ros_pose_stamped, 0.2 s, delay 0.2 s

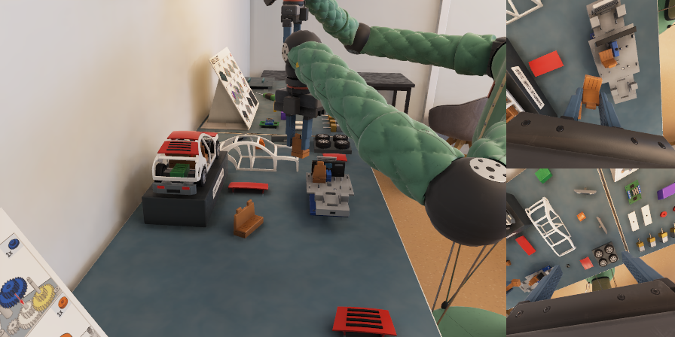R 739 -35 1187, 0 0 -100, 0 -100 0, 110. L 618 374 1015, 0 0 -100, -94 34 0, 29. Camera 418 1312 1336, 29 -88 -38, -95 -32 1
right_pose: {position: {x: 0.7388, y: -0.0352, z: 1.1874}, orientation: {x: 1.000, y: 0.000, z: -0.001, w: 0.001}}
right_gripper: {position: 0.1100}
left_pose: {position: {x: 0.6176, y: 0.3740, z: 1.0151}, orientation: {x: -0.573, y: 0.819, z: 0.002, w: 0.001}}
left_gripper: {position: 0.0294}

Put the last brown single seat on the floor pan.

right_pose: {position: {x: 0.7386, y: -0.0351, z: 1.1876}, orientation: {x: 1.000, y: 0.000, z: 0.000, w: 0.001}}
left_pose: {position: {x: 0.5695, y: 0.3494, z: 1.0159}, orientation: {x: -0.683, y: 0.731, z: -0.001, w: -0.003}}
left_gripper: {position: 0.0196}
